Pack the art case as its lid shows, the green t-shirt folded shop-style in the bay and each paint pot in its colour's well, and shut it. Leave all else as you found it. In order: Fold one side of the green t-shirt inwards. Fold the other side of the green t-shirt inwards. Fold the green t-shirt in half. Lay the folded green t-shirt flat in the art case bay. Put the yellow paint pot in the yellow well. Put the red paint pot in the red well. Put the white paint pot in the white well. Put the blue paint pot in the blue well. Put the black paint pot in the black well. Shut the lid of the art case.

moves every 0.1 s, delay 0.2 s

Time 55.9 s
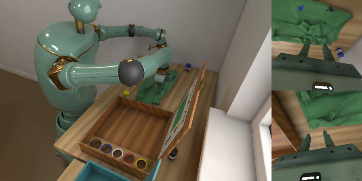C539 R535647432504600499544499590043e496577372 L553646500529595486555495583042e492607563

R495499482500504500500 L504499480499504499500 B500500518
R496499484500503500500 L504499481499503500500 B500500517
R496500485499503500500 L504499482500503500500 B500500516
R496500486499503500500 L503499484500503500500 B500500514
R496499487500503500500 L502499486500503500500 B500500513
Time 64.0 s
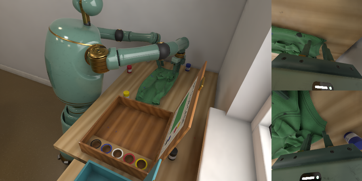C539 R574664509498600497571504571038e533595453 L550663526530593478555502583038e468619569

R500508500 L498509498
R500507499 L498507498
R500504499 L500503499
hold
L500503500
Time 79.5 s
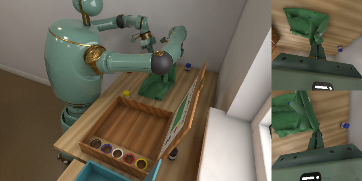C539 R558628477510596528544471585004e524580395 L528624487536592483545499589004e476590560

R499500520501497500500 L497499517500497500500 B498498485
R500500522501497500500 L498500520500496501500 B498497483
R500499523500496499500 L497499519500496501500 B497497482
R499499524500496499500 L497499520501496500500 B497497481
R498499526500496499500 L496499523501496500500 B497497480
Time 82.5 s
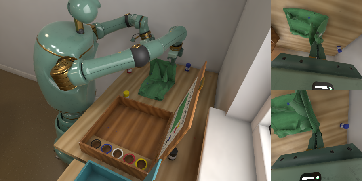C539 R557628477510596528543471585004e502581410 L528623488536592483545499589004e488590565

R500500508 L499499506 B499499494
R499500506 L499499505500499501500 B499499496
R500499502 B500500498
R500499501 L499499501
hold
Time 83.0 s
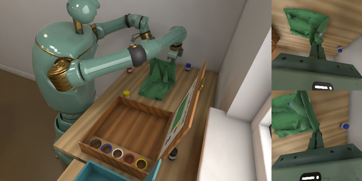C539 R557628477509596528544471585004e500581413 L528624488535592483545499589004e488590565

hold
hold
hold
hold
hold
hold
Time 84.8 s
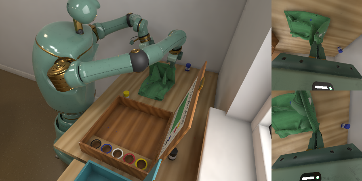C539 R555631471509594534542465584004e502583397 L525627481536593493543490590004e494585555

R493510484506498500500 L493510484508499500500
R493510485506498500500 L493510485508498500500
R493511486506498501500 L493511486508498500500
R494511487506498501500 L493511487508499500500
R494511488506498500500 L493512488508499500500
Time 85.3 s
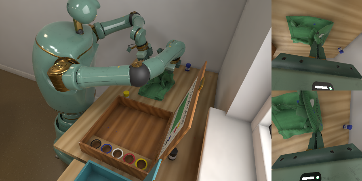C539 R551636463507589544539457581004e501590381 L522633473535593508541477588004e499580539

R494512489506498499500 L494513489508499500500
R495512490506498499500 L494513489508499500500
R495513491506498500500 L494513490508498500500
R495513491506499500500 L494514491508498500500e503503474
R496514492506499500500 L494515491508499500500
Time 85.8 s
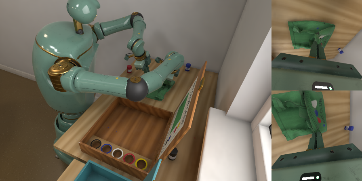C539 R548644457505583555536447577004e499598371 L519641466535590525539462584004e501578524

R496514492506498500500 L494516492508499500500
R495514492506498499500 L495517492508499499500
R495515493506499499500 L495517493508498499500
R496516493506499500500 L495517493508498500500
R496516494506498500500 L495517493508499500500
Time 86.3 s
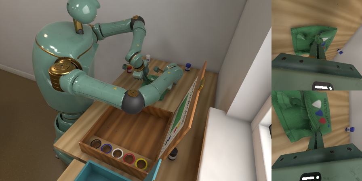C539 R546651453504577564533439572004e495607363 L516649462535586538536450579004e502580508

R496515496505498500500 L496517494507499500500
R498508498 L497510497504499500500
hold
hold
R499500500 L499500500500500500500
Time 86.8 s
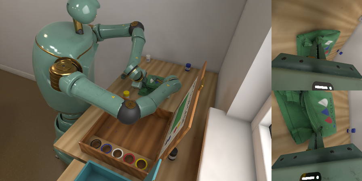C539 R544658450502572570532434568004e493613361 L515657459534581548534441573004e501583499

hold
hold
R500499500 L499499500
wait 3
R498501497503500498500 L496502498501500500500
R496503494504500497500 L494505496502500499500
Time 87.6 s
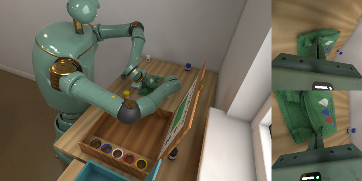C539 R544658450502572569532434568004e493613361 L515657459534581548534442573004e501583499

R496503492505500498500 L494505495502500499500
R497502494504500498514 L495503497502500499506
R499500496502501499506 L496501498
R498499497500500500511 L498499497499500500510
R498498498 L498498497
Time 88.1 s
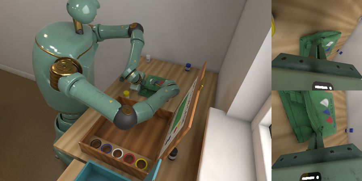C539 R543660447505567574530428563010e489616356 L512659457535578551534439571010e499584494

R498497498499500501512 L498498499498500501510e502503504
R499495498498500501500 L499496499
R499494498 L499495500
L499496500499500500500
hold
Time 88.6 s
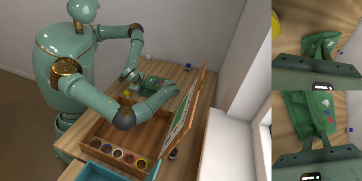C539 R543658446504569573530430565030e489615355 L512658456535580549534441573030e500584495

hold
hold
hold
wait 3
R499488501493502501500 L501489500495501500500
R499477501485503503500 L502479500490501501500
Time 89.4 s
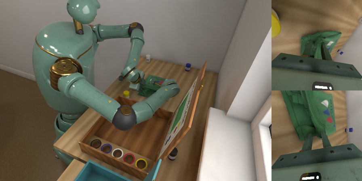C539 R542658446504569573530430564030e489615355 L512657456535581548534441573030e500584496

R498477502482503503500 L502479501488502501500
R499485502483504503493 L502486501488502502492
R501493503483503503500 L504494502487502502500
R503498506482502503487 L505499505485501501487e506517539
R504499512482501503500 L507500511484501501500
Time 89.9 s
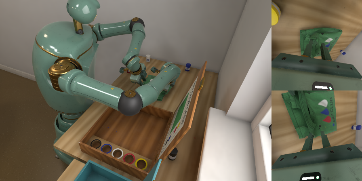C539 R543649447503589546539457581015e496598363 L514649456534591526539462584015e502582511

R505500516482501502494 L509500515484501502493
R508501519482501502500 L510501518485501502500
R511501522482501502492 L512501522485501501493
R511501525482501502500 L513502525485501501500
R510501526483501502500 L512502525486501501500
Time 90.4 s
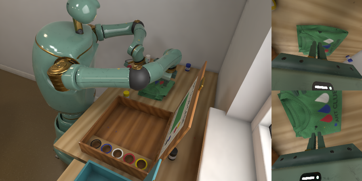C539 R547650457499599514542488590000e502588390 L520650466531595497541490591000e501594537

R505500517490501501500 L507501516491501501500
R501500506
hold
hold
hold
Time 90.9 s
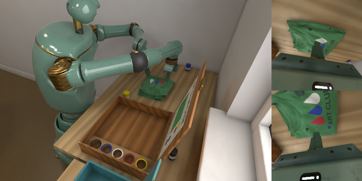C539 R549650463497600501543500590000e501588410 L522650472530595486542500591000e496601551

hold
hold
R499500500
hold
hold
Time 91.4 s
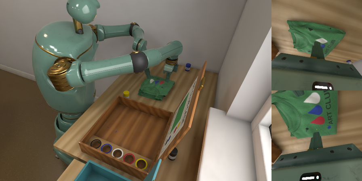C539 R549650463498600501543500590000e501588410 L522650472530595487542500591000e496601551

R499499500
hold
R495499494500500501520 L496500494500500501520
R488500484502500504500 L491501483500500502500e508501484
R484501477503500507540 L489501477501500503534
R485502476503500507500 L490502478502500503500
R488503481503499507520 L490503483501500503520
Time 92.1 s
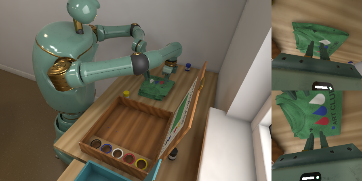C539 R545651456491599504543500590040e502587401 L519651465526596488542500591040e499601545

R491504486503499508500 L492504488501500503500
R494506491502500506500 L495506492501501503500
R497509495 L497508495
R498511497 L498511498500500500500
R498512499 L499513499
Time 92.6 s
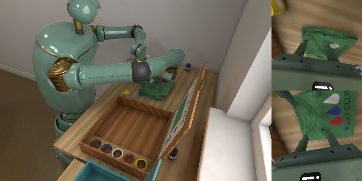C539 R541654450482598508542501591060e503590393 L516654460522597489543500590060e502601538

R499511499 L499511499
L499505500
hold
hold
hold
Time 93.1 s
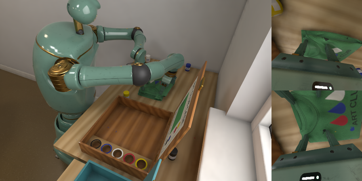C539 R541658450482598508542501591060e503592393 L516659459522597489542500591060e501604538

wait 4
R500502500 L500503501
R500508500 L500508503
R501513500 L500512504
R501514501 L499512504
R500511501 L499510503
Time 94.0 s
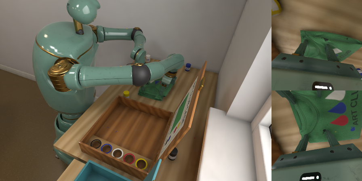C539 R541661450482598508542501591060e503594393 L516661460522597489542500591060e501607539

R499507500 L500507501
hold
L500503501
hold
hold
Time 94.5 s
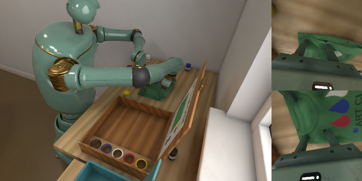C539 R541664450483598508542500591060e503596394 L516664461523597488542501591060e500608539

L500504501
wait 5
R500503499500500501500
L500503501
R499504500501500500500
R499504500501501499500
R499503499501501500492 L500504501500500501492
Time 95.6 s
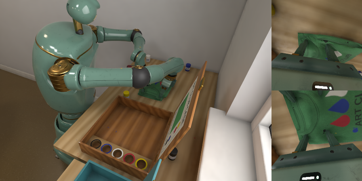C539 R542664450482598509542499591060e503596393 L516664461523597488542501591060e500608540

R499503499500500500500 L500504500
R499504499499500500490 L499503500501500500490
R499503498 L499503499
R499503497499500501492 L499504499500500500496
R499504497 L499504499
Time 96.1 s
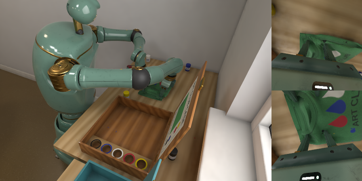C539 R541664450484598511543497590049e503596391 L516664461523597488542501591046e501608539

R498504497500500500495 L499503499501500501492
hold
R499504497499500501493 L499504499500500500494
R499504498 L499504499
R498504498499500501493 L499503499500500500493
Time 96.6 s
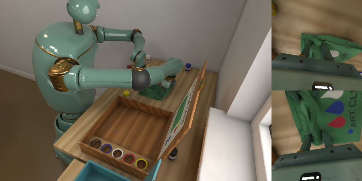C539 R541664449484598512543496590032e503596390 L516664460522597488542501591032e501609539

R498504497 L499503498
R499504497499500500494 L499504498501500501493
R499504497
R499504497499500501492 L499503499500500500492
R499504497 L499503498
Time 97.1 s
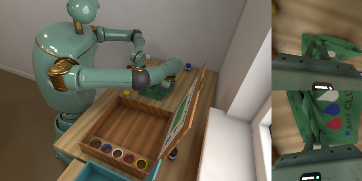C539 R541664449484598511542496590022e503596389 L515664460522597488542501591021e501608538

R499504497499501501493 L499504498501500500493
R499504496 L499504498
L499504498500501501500
R499504497
R499504497499500500494 L499503498500500501494
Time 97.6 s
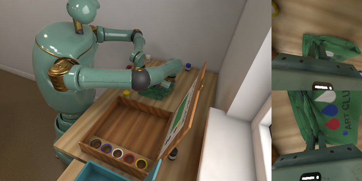C539 R540664448483598511543497590012e503596389 L515664459523597489542501591011e501608537

R499504497499500500494 L498503498500500501494
R499504497500500500495 L498504498
R499504498500500500495
hold
L499504499
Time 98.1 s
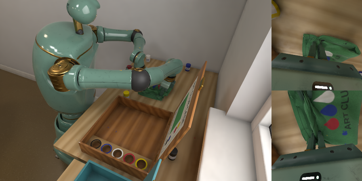C539 R540664448484598512543496590009e503596388 L515664458523597488542501591008e501608537

hold
hold
hold
R499504498499500501500
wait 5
R500498499 L499498500
R500492499 L499492501
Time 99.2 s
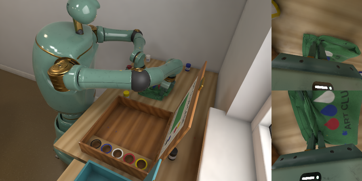C539 R540664447483598512543497590009e503596388 L515664458523597488542501591008e501608537

R500488500 L499488502
R501485501 L499486503
R501484502 L499486502
R501485503 L500486502
R501485502 L500485502
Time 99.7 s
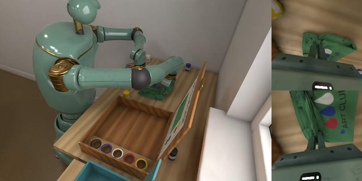C539 R541658447483598511543497590009e503592388 L515659459522597488543501590008e501604538

R501487501 L499486502
R501492500 L499492501
L500498500
hold
hold
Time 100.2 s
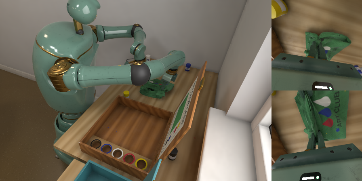C539 R541652448483598511543497590009e502589389 L515653460522597488543501591008e501600539

hold
R500486503498500500500 L500486503501500499500
R502473506497500501500 L501472506
R502467507 L502466508501500500500
R502468506499501500500 L502467508
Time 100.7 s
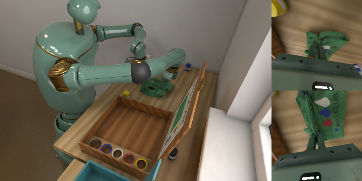C539 R542645450482598508543500590009e502586392 L516645462523597489543500590008e501595540

R503470505500502500500 L503469506501501500500
R503472505 L502471505500502500500
R502473505500502500500 L501473505e496487504
R501476504 L501477505500501500500
R501480502500502500500 L501480503500502500500
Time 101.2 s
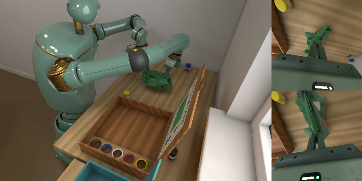C539 R543631453482598509545500589009e500577398 L517630465522597489544500590008e499584543

R500485500500502500500 L501484503500503500500
R499488499500503500500 L501488502501503500500
R499490499500503499500 L500491501501503500500
R498492498500504500500 L500492501500503500500
R498492498500504500500 L500492502500504500500
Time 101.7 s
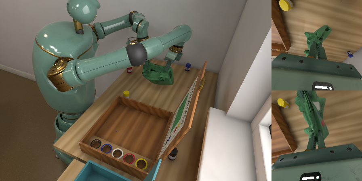C539 R543622453483598510550500587009e499573399 L518622466522597488549500587008e497580544

R498491498500505500500 L500492503500505500500
R497492498500506500500 L500492503500506500500
R497493497500507500500 L501493503500506500500
R497493496500507500500 L501493503501507501500
R496494496500508501500 L501493503501508501500
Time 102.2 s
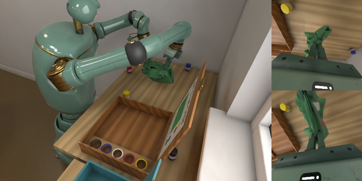C539 R542618452484598512559500581009e498571396 L519618468520597486558500582008e497580545

R495494496500509501500 L501493503500509500500
R495494496500509500500 L501494503500509500500
R495494496500510500500 L501495503501510500500
R494494495500511500500 L501495503501510500500
R494495494501511500500 L502496502500511501500
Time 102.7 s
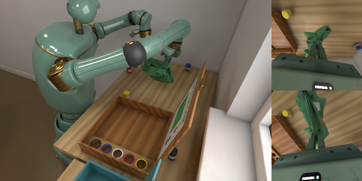C539 R540616450485598514571500571009e497569391 L520615469517597484570500571008e496580547

R493495494501511501500 L503496502500512501500
R493496495501512501500 L503495502501512500500
R493496495500513501500 L502495502501512500500e502507498
R492496494500513501500 L503496501501513500500
R491496494501514500500 L503497501501514500500
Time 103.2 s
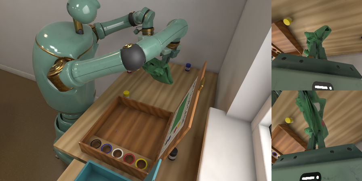C539 R537613447488598518585500553008e496568382 L521613470512597481584500554008e497583547

R491496494501515500500 L503497500501514500500
R490496494501515500500 L503497500501515500500
R489497494501515501500 L504497500501516500500
R489498494501515501500 L503498498500516500500
R489499494501516500500 L504499497501516500500
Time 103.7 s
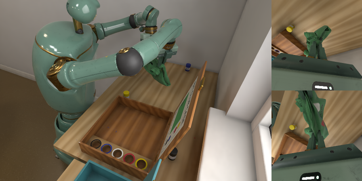C539 R532612444493597523596500528008e493568373 L524612470506598480596500529007e498586545

R488499494500517500500 L504499497501516500500
R489499494500516501500 L503498497501515500500
R493499496501510501500 L502499498501510500500
R497499498
hold
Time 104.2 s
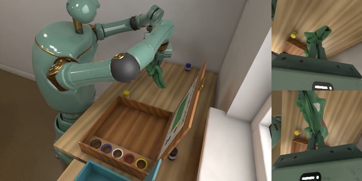C539 R527612441499597525600500502008e490569365 L526611469500598480600500502007e500587540

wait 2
R499499500
B500500499
B500499493
B499496480
B499493466
B499491454
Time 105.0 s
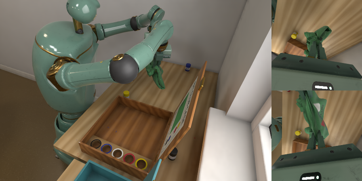C539 R526612437500597525600501499008e487569361 L526611465500598480600500499007e502587537

B498489444
B497488434
B497487429
B497486427
B497486428
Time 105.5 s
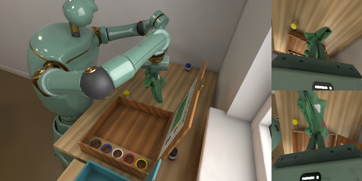C539 R517612402505597525597501477008e462569337 L523611429496598481597500477007e515587505

B497487431
B498488438
R499499501499501500500 B498490447
B498492458
B499495472
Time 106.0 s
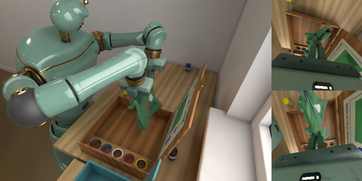C539 R498612367511597522588500453008e429569318 L510611392491598483589500454007e522587468

B500497486
hold
hold
hold
hold
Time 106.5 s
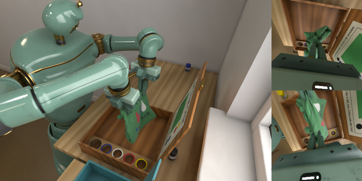C539 R492612360512597521586500449008e422568315 L506611385490598483586500450007e522587460

hold
hold
hold
hold
hold
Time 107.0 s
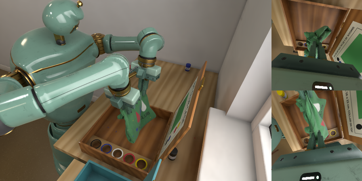C539 R492612361512597521586500449008e422568315 L506611385490598483586500450007e522587460

hold
hold
hold
R495499504500507500500 L502500501501507500500
R491499507501513499500 L505501501501514500500
R490500508501515499500 L504500500501516499500
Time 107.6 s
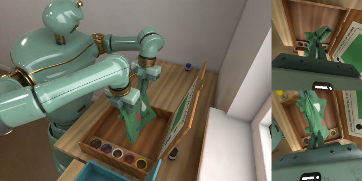C539 R492612361513597521584500445008e421568315 L507612385490598484584500446007e522587459

R490500507501516499500 L502500497501516499500
R491500507500516500500 L502500496501516499500
R492499506500515500500 L502500496501515499500
R492500507501515500500 L502500496501515499500
R492500507501515499500 L501500495500515499500e497497493
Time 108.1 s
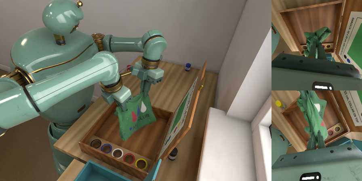C539 R487612365520597517567500425008e418568313 L509612384487599489567501426007e521589455

R492500506500514499500 L500500495500514498500
R492500507500514500500 L500500496500514498500
R493501507500514500500 L500501496501513499500e497495493
R494501507500513500500 L499501495501513499500
R494501506500513499500 L499501495500513499500e497495493
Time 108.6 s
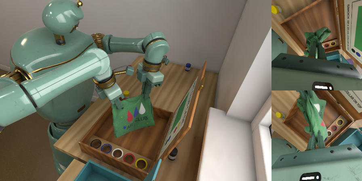C539 R483612369525596511542500409008e417567313 L509613381486599494542501409007e519587451

R495501506500513499500 L499501495500513499500
R496501507500513499500 L499501494500513498500
R495502507500512500500 L499502494500513498500e496499492
R495502506501512500500 L498502494500512499500
R496502506500512499500 L497501495500511499500e496496494
